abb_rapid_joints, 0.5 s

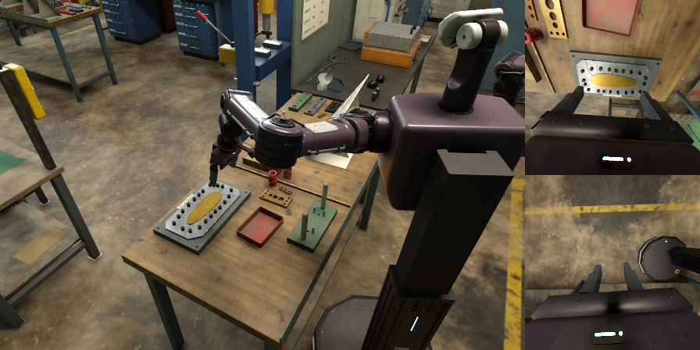R joints 134 57 -141 104 -82 13 60, 439 -392 1075, -7 -18 -98, -93 38 0, 40. L joints 67 142 -76 119 -70 5 137, 151 616 1091, 10 21 -97, -90 44 0, 105. Torso joints 814. Base. Camera -748 407 1826, 77 7 -63, 7 -100 -2
T_ROB_R: MoveAbsJ [133.7,56.5,-140.9,104.1,-82.5,13.2,59.6], vmax, fine, tool0;
T_ROB_R: g_MoveTo 39.7;
T_ROB_L: MoveAbsJ [66.7,141.8,-76.1,119.1,-70.3,5.4,136.8], vmax, fine, tool0;
T_ROB_L: g_MoveTo 104.6;
Set_torso [814.2];
Set_base [0.0,0.0,0.0];

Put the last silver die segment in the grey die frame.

Stop;
